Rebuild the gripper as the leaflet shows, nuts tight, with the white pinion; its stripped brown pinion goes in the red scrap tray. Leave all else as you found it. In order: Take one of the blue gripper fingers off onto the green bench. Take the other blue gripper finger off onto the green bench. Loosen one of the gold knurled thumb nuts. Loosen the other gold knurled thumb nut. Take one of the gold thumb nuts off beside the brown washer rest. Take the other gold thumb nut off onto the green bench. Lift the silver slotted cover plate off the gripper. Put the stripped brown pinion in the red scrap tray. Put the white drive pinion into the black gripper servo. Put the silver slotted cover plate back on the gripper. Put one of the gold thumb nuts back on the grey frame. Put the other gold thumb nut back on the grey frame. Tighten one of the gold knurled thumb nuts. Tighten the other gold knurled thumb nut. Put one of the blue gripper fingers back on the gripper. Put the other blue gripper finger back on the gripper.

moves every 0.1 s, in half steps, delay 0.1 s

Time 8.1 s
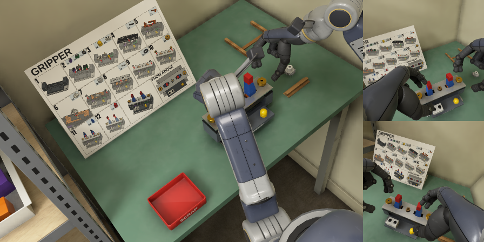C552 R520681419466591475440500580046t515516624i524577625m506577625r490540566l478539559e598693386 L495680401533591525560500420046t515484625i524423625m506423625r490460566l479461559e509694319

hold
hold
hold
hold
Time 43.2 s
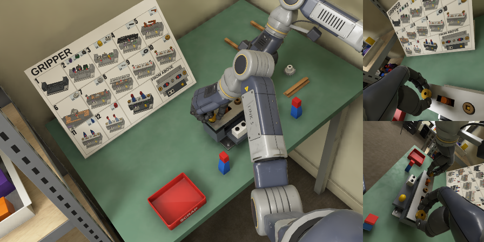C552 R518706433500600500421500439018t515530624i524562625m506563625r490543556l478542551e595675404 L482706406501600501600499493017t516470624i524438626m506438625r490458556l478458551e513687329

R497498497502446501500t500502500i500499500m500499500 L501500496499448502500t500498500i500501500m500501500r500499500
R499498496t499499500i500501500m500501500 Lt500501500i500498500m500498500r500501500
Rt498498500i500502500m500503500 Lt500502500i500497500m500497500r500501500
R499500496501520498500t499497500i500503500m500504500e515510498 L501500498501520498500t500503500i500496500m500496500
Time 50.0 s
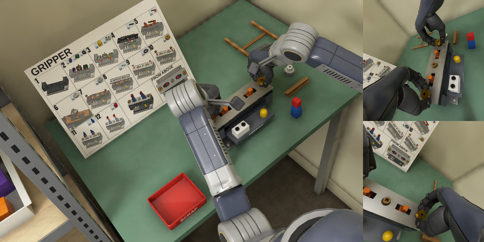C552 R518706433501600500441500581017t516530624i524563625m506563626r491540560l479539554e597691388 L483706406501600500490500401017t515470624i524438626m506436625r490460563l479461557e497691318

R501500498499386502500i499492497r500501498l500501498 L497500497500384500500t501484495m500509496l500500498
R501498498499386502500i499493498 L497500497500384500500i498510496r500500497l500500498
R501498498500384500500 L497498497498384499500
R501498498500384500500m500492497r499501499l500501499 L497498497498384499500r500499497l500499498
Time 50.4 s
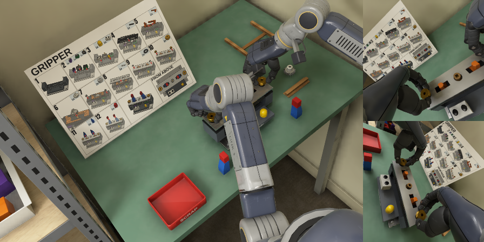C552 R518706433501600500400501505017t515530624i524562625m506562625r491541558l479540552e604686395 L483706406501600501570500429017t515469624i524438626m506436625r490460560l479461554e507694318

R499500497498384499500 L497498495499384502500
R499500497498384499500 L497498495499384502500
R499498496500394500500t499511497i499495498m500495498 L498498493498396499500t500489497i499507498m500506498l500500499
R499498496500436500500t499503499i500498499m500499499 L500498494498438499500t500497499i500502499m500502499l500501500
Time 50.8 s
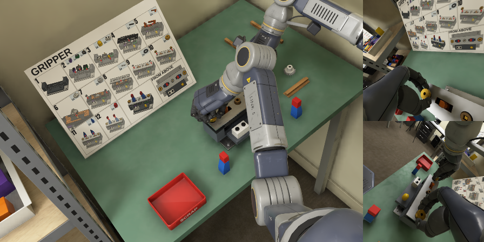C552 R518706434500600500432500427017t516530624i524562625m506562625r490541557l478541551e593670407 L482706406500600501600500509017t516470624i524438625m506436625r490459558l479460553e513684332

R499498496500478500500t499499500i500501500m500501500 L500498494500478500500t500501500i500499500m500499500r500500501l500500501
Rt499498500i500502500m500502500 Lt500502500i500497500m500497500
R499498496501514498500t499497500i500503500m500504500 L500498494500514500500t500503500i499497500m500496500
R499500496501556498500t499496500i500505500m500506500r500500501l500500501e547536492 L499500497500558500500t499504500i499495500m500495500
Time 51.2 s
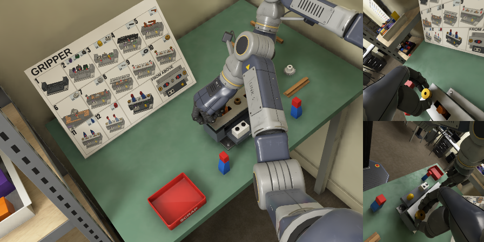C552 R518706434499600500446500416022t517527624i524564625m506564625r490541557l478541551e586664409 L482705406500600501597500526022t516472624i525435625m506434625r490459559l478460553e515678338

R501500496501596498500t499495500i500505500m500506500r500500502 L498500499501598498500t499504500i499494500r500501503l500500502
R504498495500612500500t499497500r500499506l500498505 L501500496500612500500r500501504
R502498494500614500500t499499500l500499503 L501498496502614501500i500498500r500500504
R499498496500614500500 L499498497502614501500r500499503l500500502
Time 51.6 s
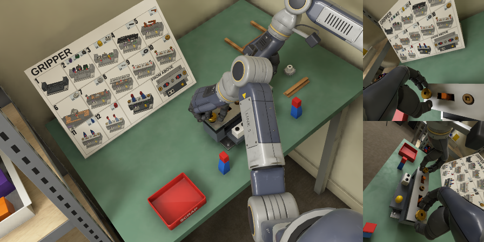C552 R518706433500600501404501473032t516523624i524570625m506570625r490540561l478540554e600677403 L482706406500600500590500456031t515476624i523430625m506430625r490460562l478460555e511689326

R499498497500612500500r500500502l501500502 L498498499502612501500r500500503
R499500497500610500500r500500502 L498498499501610498500
R499500497500608500500r500500502l500500502 L498498499501610498500r500500502l500500502
R499500497500610500500r500500502l500500502 L498498499503612499500
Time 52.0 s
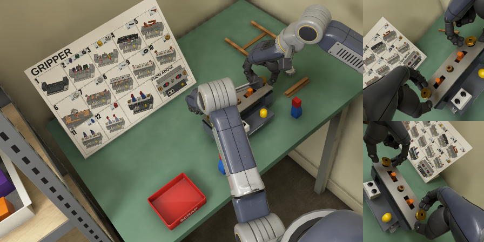C552 R518706433500600499416500555032t515523624i524570625m506570625r490540564l479539557e604688392 L482706406500600499525499403031t515477624i524430625m506430625r490460565l478460557e504694316

R499500497501614498500e443498495 L499498497503614499500
R499500497501616498500r500500501 L499498497503614499500l501501502
R501498498501616498500t500502500i500498500m500497500l501500501 L498498499501614498500t500497500i500503500m500503500
R501498498501610496500t500504500i500496500m500495500 L500496500501610498500t500495500i500505500m500504500
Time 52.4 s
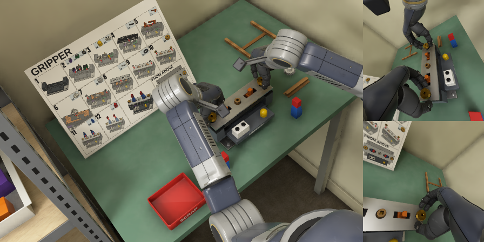C552 R518706433498600499488500599032t515523624i524570625m506570625r490540566l478539558e593689389 L482706406499600500442499419031t515477624i524430625m506430625r490459566l478461559e493688321

R501498498499604496500e409458509 L501494498501604498500i500505500m500504500
R502498494499574497500t500503500i500496500m500495500 L501496496501574498500t500496500i500505500m500504500
R502498494501532498500t500503500i500496500m500495500 L503496497501530498500t500496500i500505500m500504500
R504498495501508498500i500496500m501500500 L503496497500506500500t500496500i500501500m500502500
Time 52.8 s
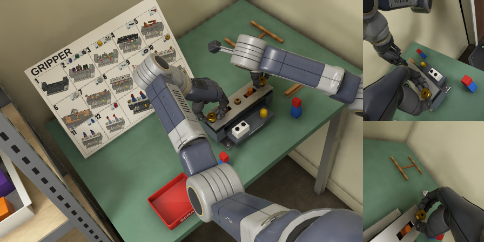C552 R518706433499600500550500587023t515527624i524565625m506565626r490540566l479539559e576683390 L482706406500600500405500470021t515472624i524435626m506435625r490459566l479461560e485671333

Rt500503500i500496500 Lt500497499i500502499
Rt500503500i499500500 Lt501490497i499504498m500503498r500500498l500500498
R501498498500472500500t500499500i499499499m500499499 L501498498500472500500t502484495i499508498m500507497r500500497
R501500498500432500500t500505499i499495499m499495499r500500499 L501498498500432500500t502486496i499506499m500506498l501500497
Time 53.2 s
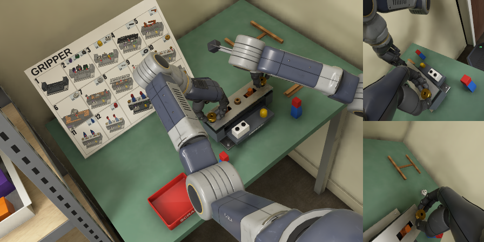C552 R518706433500600500549500587021t515529624i524565626m507566626r490540566l479539559e575682390 L482706406500600500405500468019t515470624i524437625m506436625r490459565l479461559e485670333

R501500496500404500500t501511497i499492498m499492498r500500497l500500497e577530501 L503498497500404500500t501486496i499507498m499507498r500500497l501499497
R501498496500392500500t500512497 L503498497500392500500t501485496i499508498r500500497
R501498496500386500500t500513496i499493498m500493497r500500497 L503500499500386500500t502484495i499508497m499508497l500500498
R501498496500384500500t500514496i499492498r500500497l501500498e573512500 L501500498500384500500r500500497l500500498e560550462
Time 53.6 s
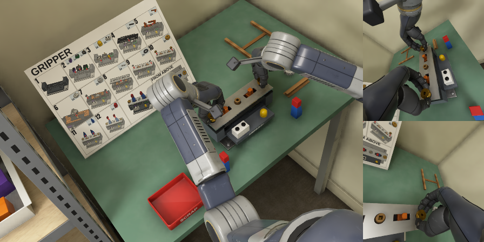C552 R518706433500600500477500597018t516530624i524563625m506564625r490540563l479540557e590689389 L482706406500600500452500412018t514469624i524437625m506436625r490459561l479460556e491686322

R501498498500384500500t500515496m500492497l501501498 L501498498500386500500m500508497l500500498
R501500498499384502500r500500497l501501498 L501498498500386500500
R501500498497384501500t499515495r500500497l500500498 L501500498500384500500r499499497l500499498
R501498498497386501500 L501500498498384499500
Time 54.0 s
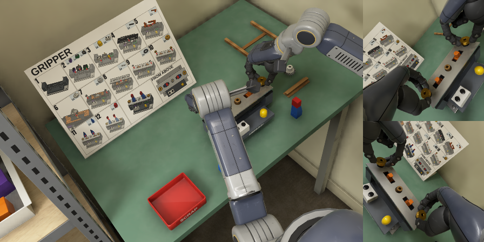C552 R518706433501600500410501543017t516530624i524562625m506564625r490540560l479540554e603689391 L482705406501600501537500407017t515469624i524437625m506436625r491460559l479460553e503694316

R500498500499386502500r500501497l500500498 L500500500497386501500
R500500500499384502500 L498500499497384501500i498509498r500499499l500499499
R500500500498384499500 L499498497497384501500
R498498499498384499500m500493497r500501499l500501499 L499498497500384500500
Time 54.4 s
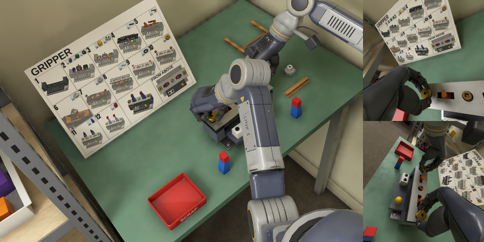C552 R518706433500600501409501458017t515530624i524561625m506564625r490541557l479540552e601678402 L482706406501600501596499471017t516469624i524437625m506437625r490458557l478459552e511690325

R498494499497402501500 L499494497500404500500
R497482497499448502500 L499482496499450502500
R497470495500486500500r499501499 L499472496500486500500
R499464496 L501468496
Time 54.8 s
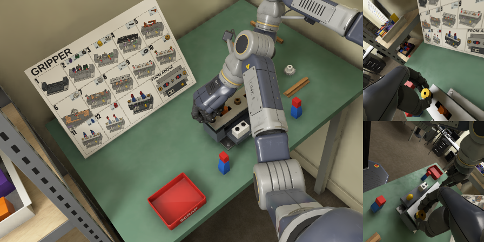C552 R518704434499600500446500416017t515530624i524561625m506564625r490542557l478541551e587664409 L482703406500600500597500526017t516469624i524437626m506437625r490458556l478458551e515678338

R502470494 L501472496
R501484496
L501496498
R499498497
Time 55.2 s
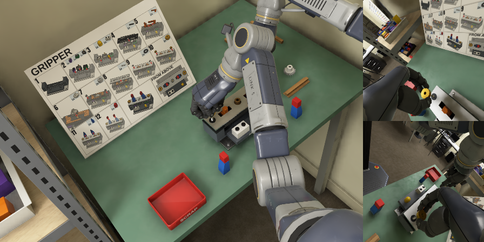C552 R518699433500600500446500416017t514530624i524561625m506565625r490542556l478541551e587662410 L482699406500600501597499526017t516469624i524437626m506437625r490458556l478458551e515677339

Lt499485495r500499499
hold
Rt502515496r500501500l500501500
hold
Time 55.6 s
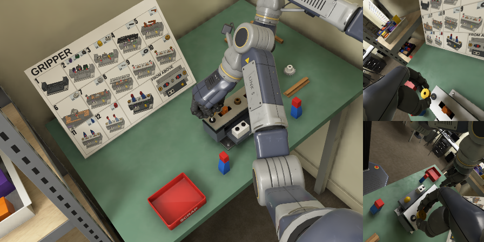C552 R518699433500600500446500416017t514530624i524561625m506565625r490542556l478541551e587662410 L482699406500600501597499526017t515470624i524437625m506437625r490457556l478458551e515677339

R501498496 L499498497
hold
hold
R509498518500528500500e524504503 L479498487500530500500
R521498540500558500500 L459498479499562502500
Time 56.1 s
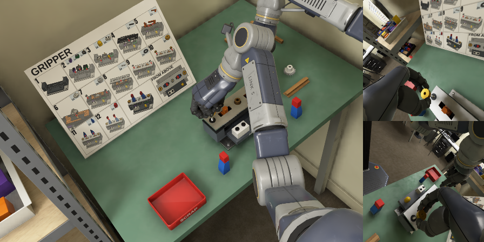C552 R518699433500600500446500416017t515530624i524561625m506564625r490543556l478542551e587662410 L482699406500600501597499526017t515470624i524437625m506437625r490457556l478458551e515676340

R525498552500572500500 L450500474499574502500
R525498552500576500500 L450500474500576500500
R523506547502576501500 L453506477500578500500
R519516540502574501500 L462516480500578500500
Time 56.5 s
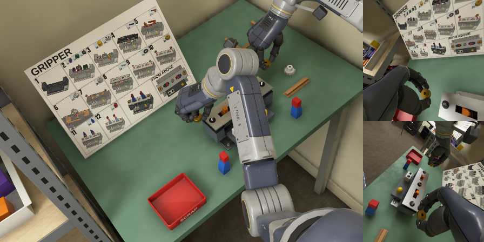C552 R523699444500600499412500453017t515530624i524561625m506564625r490543556l478542551e598667409 L472699401500600500596500474017t514470624i524437625m506437625r490457556l478458551e508688327

R514540530500562500500e533538477 L472538483500564500500
R509564519500548500500 L477564486502550501500
R506586508502538501500 L488586492502540501500t502484495
R503594499502528501500t503515495 L495594494500532500500
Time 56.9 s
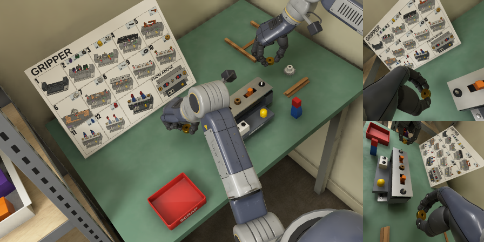C552 R527708452500600499400500500017t515530624i524561625m506564625r490543556l478542551e606677404 L465708398500600500572500430017t514470624i524437625m506437625r490457556l478458551e504695315

R501580496501516498500 L501582496500518500500
R501560496 L501564498
R501542496 L501544498
R501526496t501511497i499495498m499494498 L501526498t501488497i499506498m500505498
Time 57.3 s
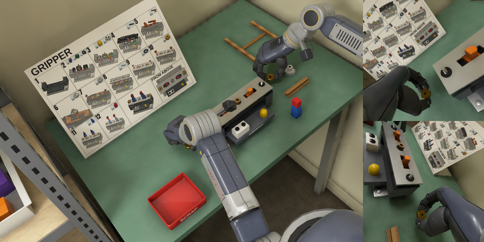C552 R527726452500600500401501514017t516531624i524562625m506564625r490543556l478542551e606684397 L464726398500600500560500420017t515470624i524437625m506437625r490457556l478458551e506699307

R501512498t500504499i500498499m500498499 L501514498t500496499i500502499m500502499
R499502497t500499500i500501500m500501500 L501506498t500501500i500499500m500499500
R499498497t500498500i500502500m501502500 Lt500502500i500498500m500498500
Rt500497500i500503500m500503500 Lt500503500i500497500m500497500
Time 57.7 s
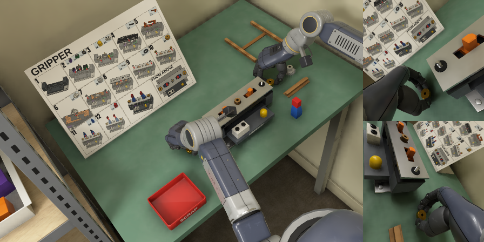C552 R527730452500600500401500514019t516529624i525562625m506565625r490543556l478542551e606685396 L464730398500600500561500420019t515471624i524437625m506436625r490457556l478458551e507700306

Rt500496500i500504500m500504500 Lt500504500i500496500m500496500
Rt500493500i500509500m500506500r500499502l501498503 Lt500507500i500492500m500493500r500500503l500501501
Rt500495500i499507500r500498506l500499503 Lt500505500r500501504l501502505
Rr500499504l500499504 Lr500502507l500501504
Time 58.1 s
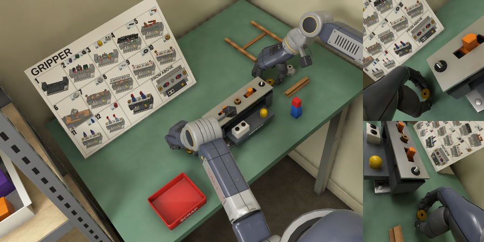C552 R527730452500600500401500514029t516525624i524568625m506570625r490543557l478542552e606685396 L464730398500600500561500420029t515475624i524432625m506431625r490457556l478459551e507700306

Rl500499502 Lr500501504l500501503
R501484498r500500502l501498504 L501482498t501502500i500498500m501498500r500499503l500500502
R501458498 L501454498r500500502
R501430498r500500502l501499503e509480519 L501426496t500505500i500496500m500496500l500500502
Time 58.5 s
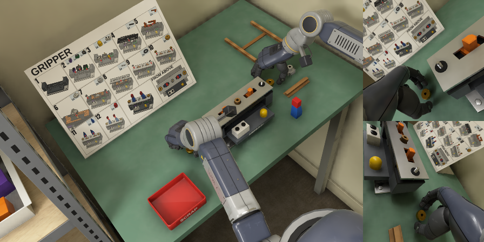C552 R527729452500600500401500514035t515522624i524572625m507573625r490541561l478540556e606685396 L464728398500600500561500421036t515479624i524427625m506427625r490459562l478460556e506700307

R503408497r500500502e509472526 L501404496t500504500m500497500r500500502
R519402493t500501500i500499500m500499500r500499503l500500502e514474521 L506396500t500506500i500495500m500494500r500500502l500500502
R542410488t500507499i500496499m500496499r500499501l500501500e526484510 L517398507m500496500
R551426485t500504500i500496500m500495500r500499502l500500501e530492503 L540422521t500507500i500493500m500493500r500501501l501500501
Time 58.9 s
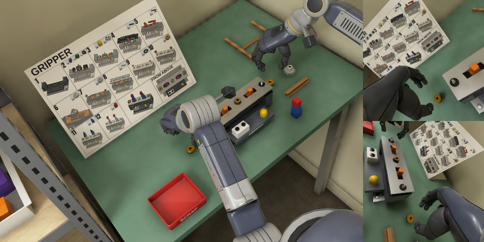C552 R529710452500600500401500514035t515522624i523572625m507573625r490541564l479539559e609680400 L465709398500600500561500421045t515483624i524423625m506423625r490459565l478460558e504696313

R550442487t500502500i500499500m500498500r500500501e529494503 L569460541
R537462491t500506499i500497500m500497499r500500499l501500499 L588488553501500503500t500507500i500494500m500494500l501501501
R516484495t499500500i500499500m500499500r500501500l501500500 L592496554t500505500i500495500m500495500
Rt500506499i500496499m500496499r500500499l500500499 L588498553502500501500t500506500i499494500m500494500
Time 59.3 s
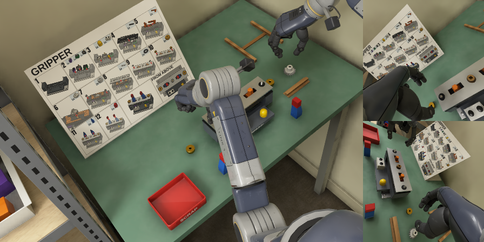C552 R539698449500600500401500514027t516527624i524569625m507568625r490540566l479539560e615679401 L479698407499600500561501420059t515490624i524416625m506416625r490459566l479461559e505692321

R497500495500500500500t500499500i500499500m500500501r500500501l500500501 L585500550502500501500t500506500i499494500m500494500
Rt501506499i500497499m500497499r500500499l500500499 L570510539t500505500m500495500
Rt500496502i500502501m500502501r500500501l500500501 L545526525
R501498498 L522528509502502501500
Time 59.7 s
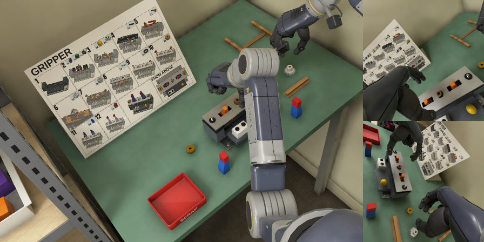C552 R539697449500600500401500514021t515530623i524566625m507566625r490540565l479539559e615679400 L497699418498600501561502421073t515497624i523409626m506409625r490460566l479461560e511688328

Rt499495501 L506512500
hold
hold
hold
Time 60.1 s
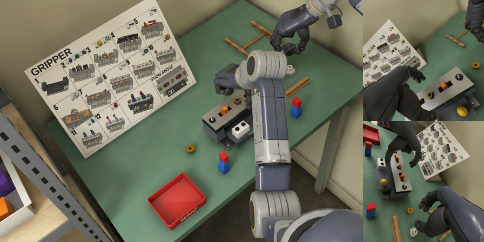C552 R539697449500600500401500514026t515526624i524568626m507568625r490540566l478539560e615679400 L500703419498600502560503420075t515498624i523408626m506408625r490460566l479461560e512689327

L501516498501500498500t500497500m500501500
L500532500t500492500i500502500m500503500r500500499l500500499
L498532499t500498500i501500500m500501500r499500500l500499500
L499520497t500494500i500503500m500503500r500500499l500500499
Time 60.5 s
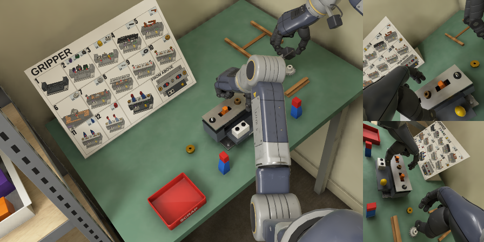C552 R539697449500600500401500514026t515526624i524568626m507568625r490540566l478539560e615679400 L500707420499600502560502420069t515494624i523409625m506409625r490460566l479461559e512690326

L499512496t500497500i500503500m500503500r500500501l500500501
L501504498t500495500i500504500m500505500
L501500498t500495500i500504500m500505500
Li500504500m500505500
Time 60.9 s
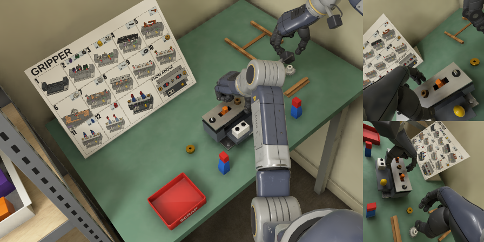C552 R539697449500600500401500514026t515526624i524568626m507568625r490540566l478539560e615679400 L500710420499600502560502420062t515490624i524412625m506413625r490460566l479461560e512690325

Lt500501500i500505500m500505500
Li500505500m500505500
Li500505500m500499500
Li500505500m500498500
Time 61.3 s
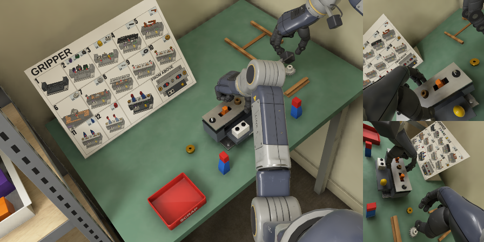C552 R539697449500600500401500514026t515526624i524568626m507568625r490540566l478539560e615679400 L500710420499600502560502420057t515490624i524418626m506419625r490460566l479461560e512690325

Lt500499500i500501500m500501500l500500499
Lt500494500i500502500m500505500r500500499
L499494496t501489499i500505499m500507499r500500497l500500497
L499488497t501487499i499506499m500506499l501500497
